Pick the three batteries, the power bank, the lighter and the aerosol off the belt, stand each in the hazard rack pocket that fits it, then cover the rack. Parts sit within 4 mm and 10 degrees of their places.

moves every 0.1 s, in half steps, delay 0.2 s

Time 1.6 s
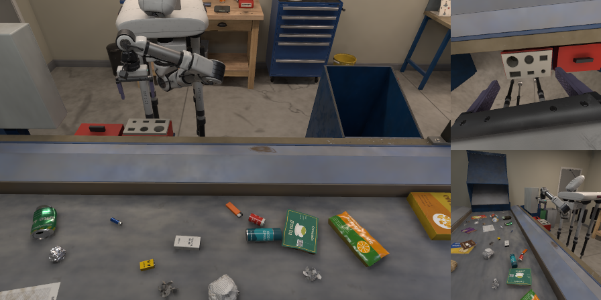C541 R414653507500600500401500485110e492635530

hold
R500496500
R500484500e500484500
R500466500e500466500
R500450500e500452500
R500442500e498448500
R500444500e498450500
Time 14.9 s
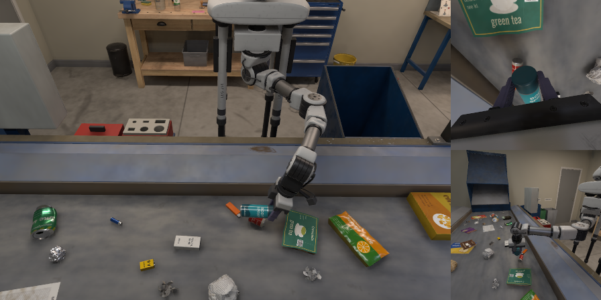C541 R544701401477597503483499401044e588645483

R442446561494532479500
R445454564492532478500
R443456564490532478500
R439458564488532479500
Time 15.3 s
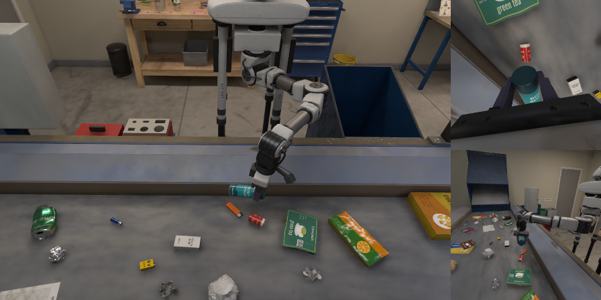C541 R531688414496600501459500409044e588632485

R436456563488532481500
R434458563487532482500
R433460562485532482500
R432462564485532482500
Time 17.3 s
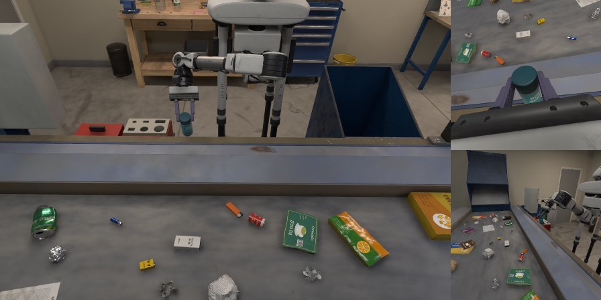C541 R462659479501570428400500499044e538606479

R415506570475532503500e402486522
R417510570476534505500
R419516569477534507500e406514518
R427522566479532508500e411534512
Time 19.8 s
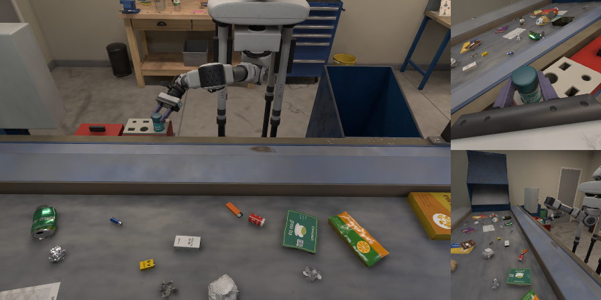C541 R427687510453537420413499550044e490621488

R501524497e486494514
R500514500
hold
hold
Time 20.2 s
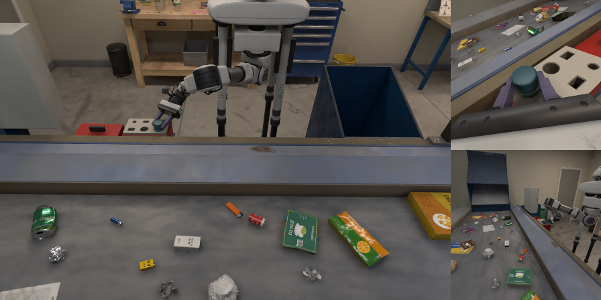C541 R427693510453537420413499550044e487621490

R499510498502500499515
R499510498502500499513
hold
hold
hold
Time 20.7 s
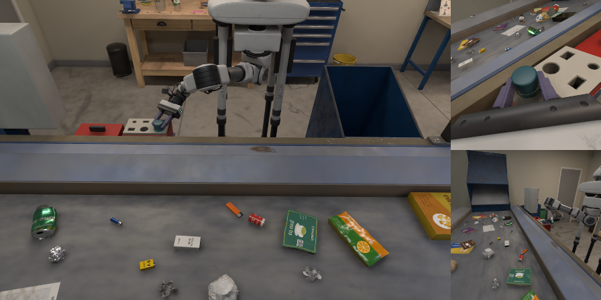C541 R427693510453536419413500550044e487621490

hold
R501496502
R499484503
R497468503
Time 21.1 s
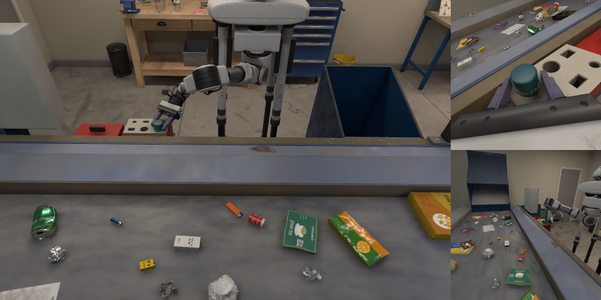C541 R427694510453537420413499550057e487622490

R499444498504496499500
R508428488507492495500
R530432465514484492500
R549450443520478490493
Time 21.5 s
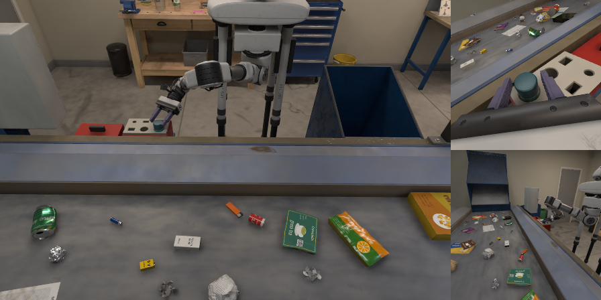C541 R427685509456540420412499548057e492615489

R563470425524472489500
R570484418526470490500e611512447
R576496418529470491500e615540444
R582504418529470493500e619538453
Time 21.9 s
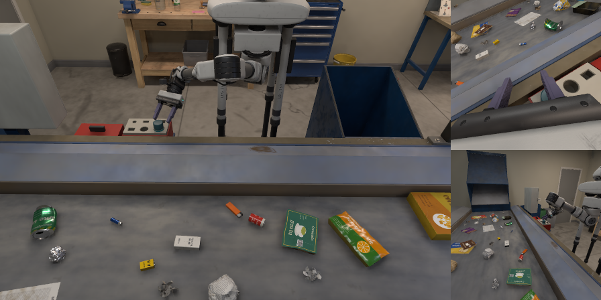C541 R439677496473555421405500532049e511610482

R588504422528470494500e619522470
R592502427526470495500
R593506430528472496500
R593510430529472498500
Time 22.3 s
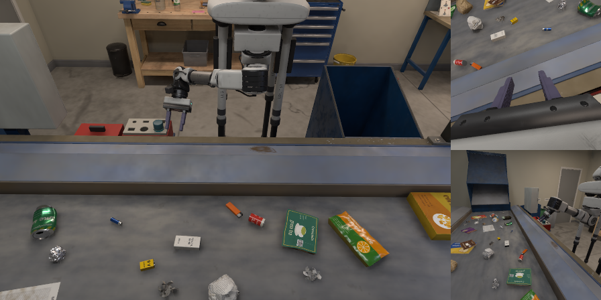C541 R456678481491571430401499512050e535616474

R597510435530470499500
R599508439528470500500
R601508445529470502500
R602508448527470505500e610516531
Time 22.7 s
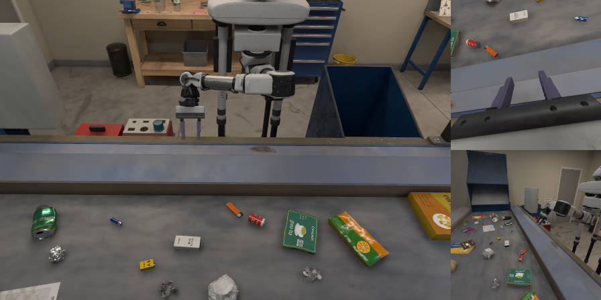C541 R475679468504583445400500492050e559619476

R606508451528470506500
R607508455528472506500
R608512457528472506500
R609512459527472509500
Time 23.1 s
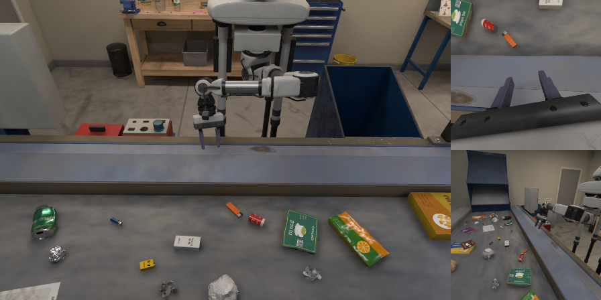C541 R496681458510593464404499472050e581624483

R609512461525470510500
R611512465524470512500
R610512469524472512500
R609510472525472514500
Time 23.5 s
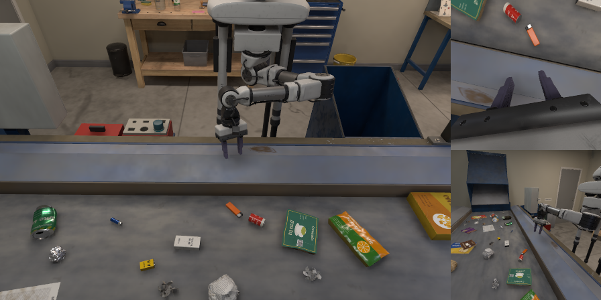C541 R515683451509598481410499455050e594629490

R606512475523472515500
R605518477523472515500e547542546
R609518482521474516500
R613514487522474517500
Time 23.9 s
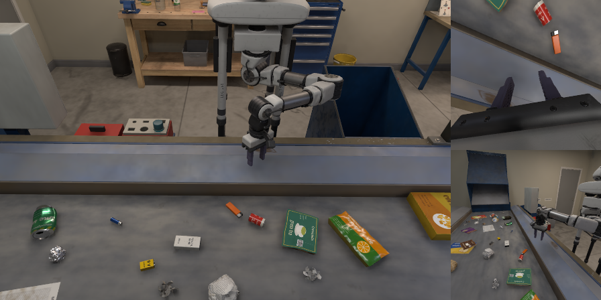C541 R537686446500600498421499439050e607635501

R615510493520472518500
R613508498518472519500
R612510502516472520500
R612514507517472521500
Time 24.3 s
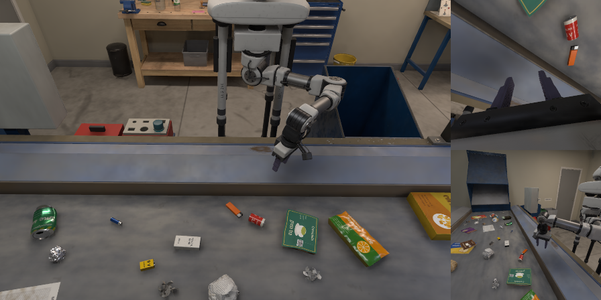C541 R559688443487598512434500425050e615643510

R611516510515474522500
R609516510515474522500e520508542
R607512513513474523500
R608506515511472524500
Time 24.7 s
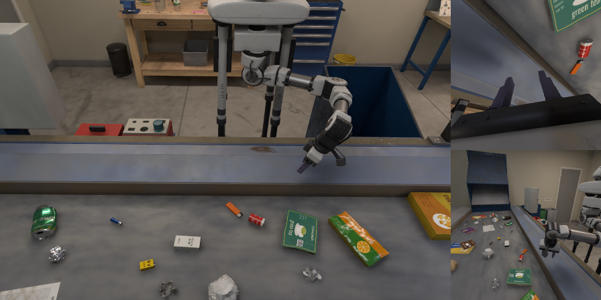C541 R584691445467592518451500413050e621649522

R603508519510474522500e513500529
R595510520510476520500e508494522
R579512517507480519500e506488515
R565512514504484516500e504496509
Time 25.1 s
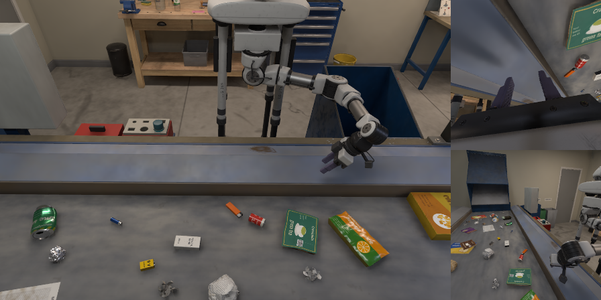C541 R605693449449584517467500405050e624649528

R546512508504488509500e503496501
R530510506502492506500
hold
R505502502
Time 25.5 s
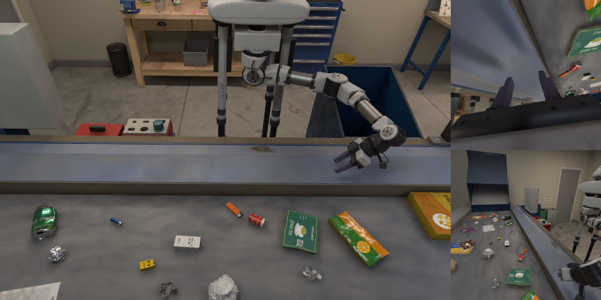C541 R615695451441580515476500403050e624648529

R500500500500500500500
hold
hold
B503498497
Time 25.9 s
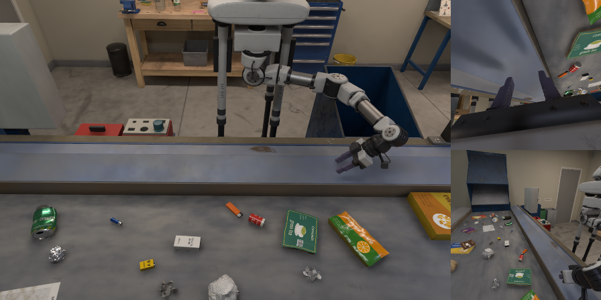C541 R616695451440579514477500403050e624649529

B513493487
B527485473
B540477459
B549472449
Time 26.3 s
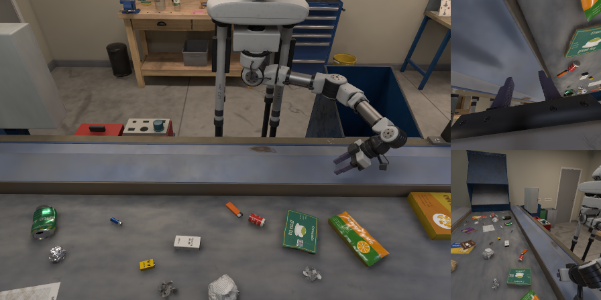C541 R611695447440579515475499403050e622649527

B553469444
B553470445
B547473451
B538479461
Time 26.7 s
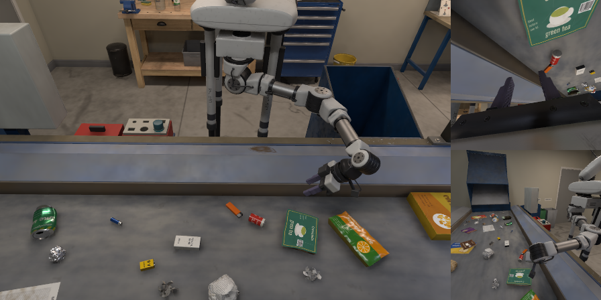C541 R574695419443579523461500408050e599649499

B524486475
B510494489
hold
hold
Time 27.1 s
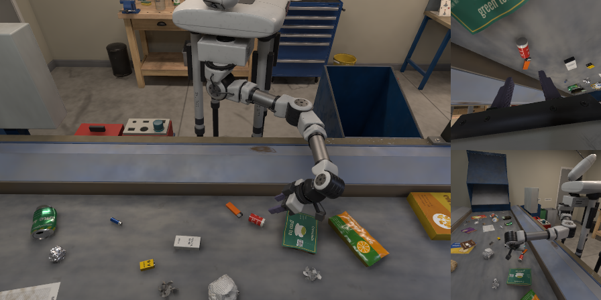C541 R545696402446579529452500412050e574649476

hold
hold
hold
hold
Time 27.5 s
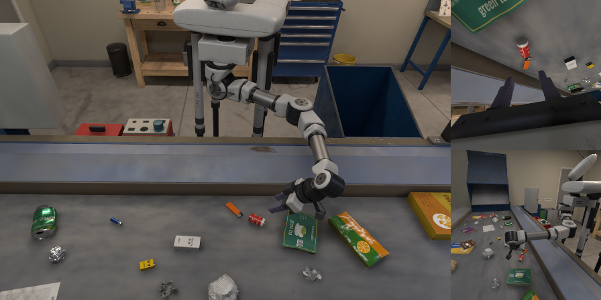C541 R547696403446579529453500412050e575649477

hold
R500502500
R496514501
R492530503
R486554505
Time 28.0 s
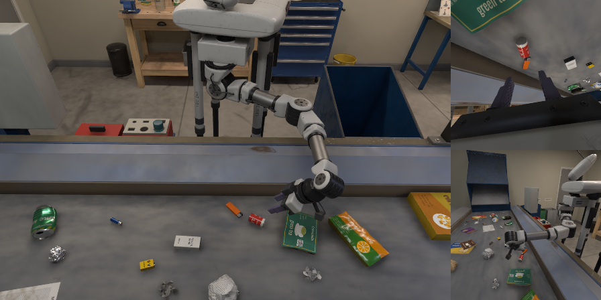C541 R546696403446579529453500412050e575649477

R485570506
R480580510500502500500
R479580512
R482574513
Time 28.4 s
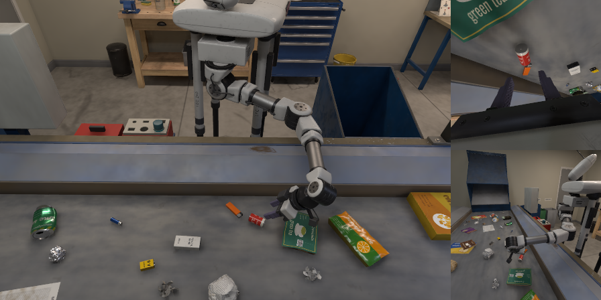C541 R544707404446579529453500412050e575654477

R487566509
R487554507
R489548505
R491536504
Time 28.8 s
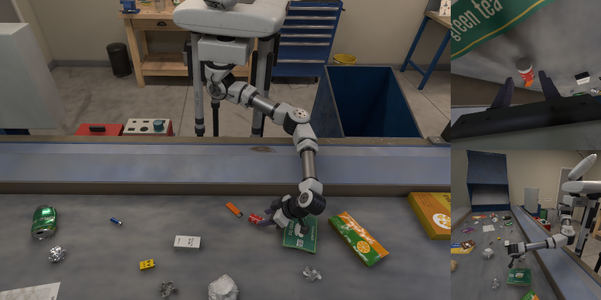C541 R540722407446579529452500412050e575663479

R494526502
R498516501
R500510500
hold
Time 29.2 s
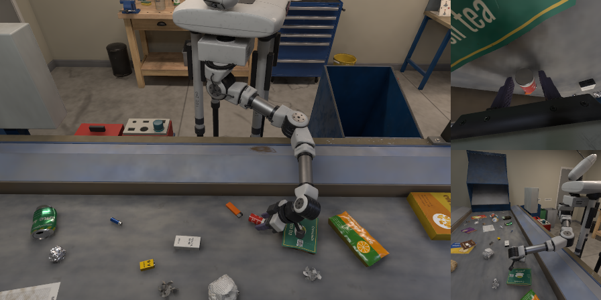C541 R539728407446579529452500412050e574666479

R500502500
R500500500500500500460
R500500500500500500460
R500500500500500500460
hold
R500500500500500500466
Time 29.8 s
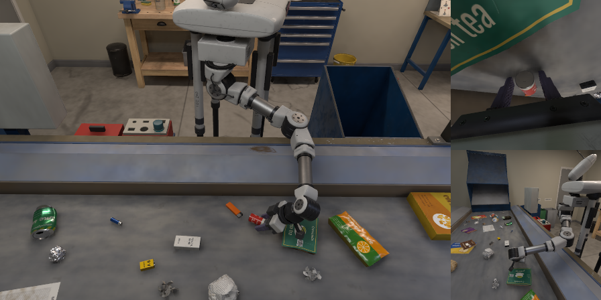C541 R539729407446579529452500412049e574666479

hold
R500498500
R503490500
R504476499
R503458498
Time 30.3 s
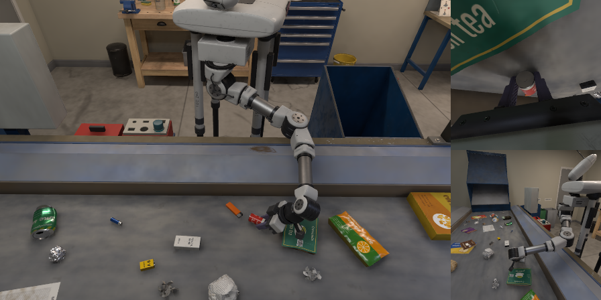C541 R539728407446579529452500412032e574666479

R502446499
R502448499
R500460500
R500478500
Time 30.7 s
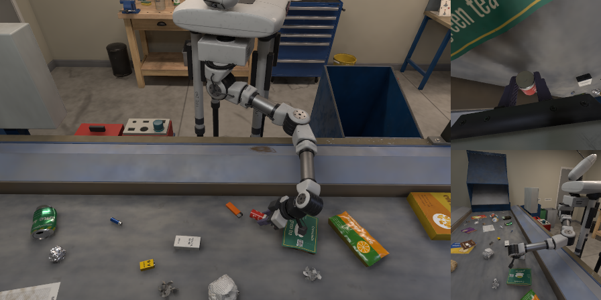C541 R539719407446579529452500412032e575662479

hold
R500498500501500502500
hold
hold
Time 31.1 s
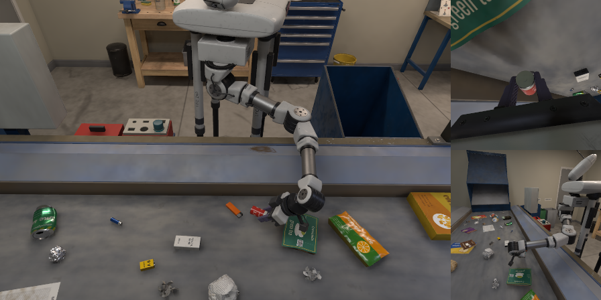C541 R539716407446579529452500412032e575660479

R494486499498498497500
R488470501497494492500
R469452505492490486500e519456523
R449446512492486481500
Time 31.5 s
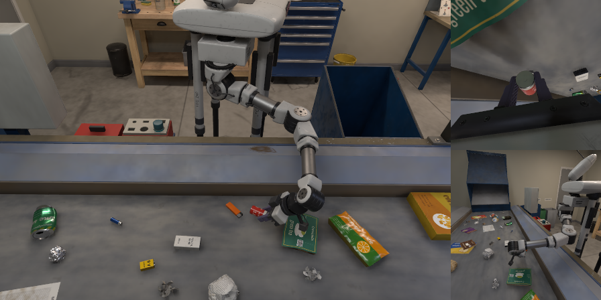C541 R539715407447580528453500412032e576660480

R428444520489484478500
R415448526489480474500
R404456531490480473500
R400460535490480473500
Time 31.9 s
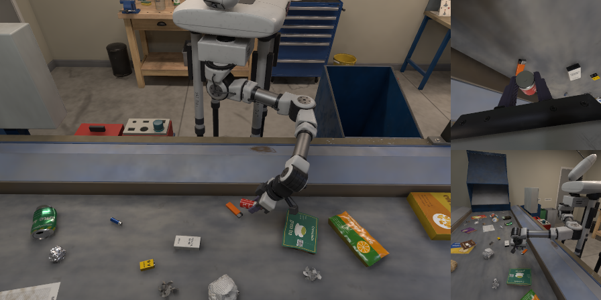C541 R528705409456588518462500408032e579651484

R397464539490480473500
R397464542492480471500
R402464545495480472500
R406466547495480472500
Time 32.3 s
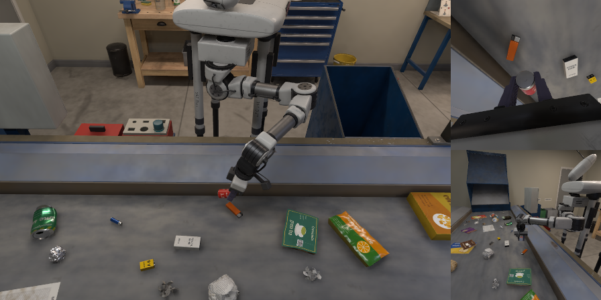C541 R505696418476597506477500403032e577633484

R410472552495480472500
R410478560497482472500e439460438
R411478564499482471500e437496425
R410476567500480473500e425512416
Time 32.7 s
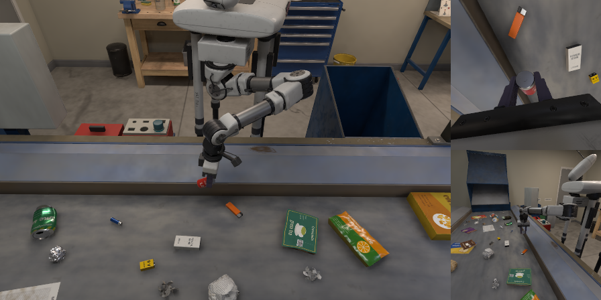C541 R487691428496600500490500401032e566619474

R415472570499480471500e410496419
R419472573500480473500e397478428
R421476576502482472500e388486430
R421482579502480472500e375488435
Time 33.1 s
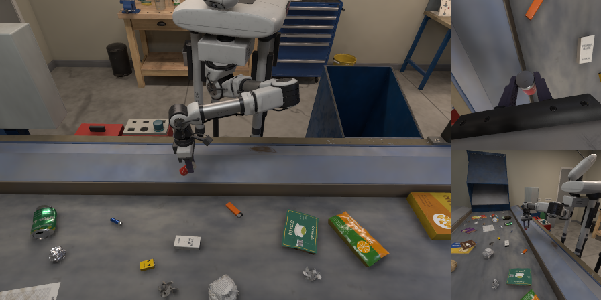C541 R472686440513599500501500400032e554619461

R419486583503482473500
R420486584505482472500
R424484586506482474500
R427484587506482474500
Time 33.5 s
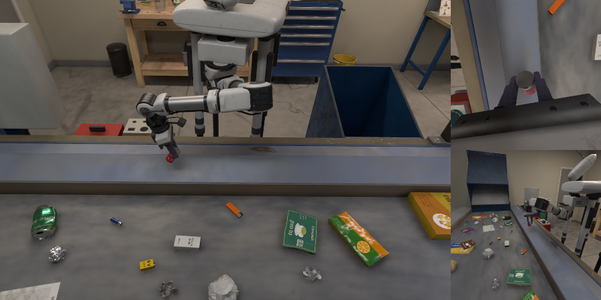C541 R454682458534594505516500401032e523614447

R430484587506482474500
R429482590509482474500
R426484592509482474500
R423488592509482474500
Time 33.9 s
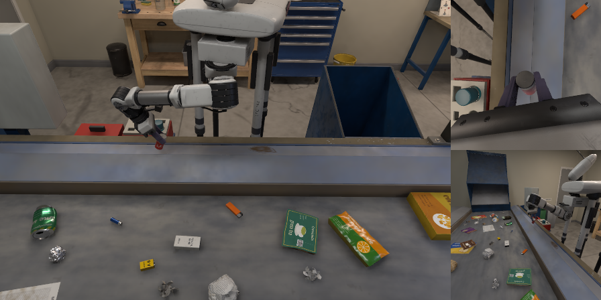C541 R441680473548587513526500404032e503611445

R423496592510482476500
R426502592511482477500
R432506590511482477500
R439510583509484479500
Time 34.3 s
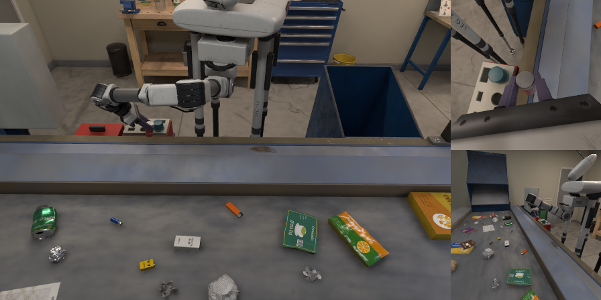C541 R424678494561575526540500408032e471615448

R451516569510486483500
R465520557508488487500
R482524537506492491500
R492524520505494494500
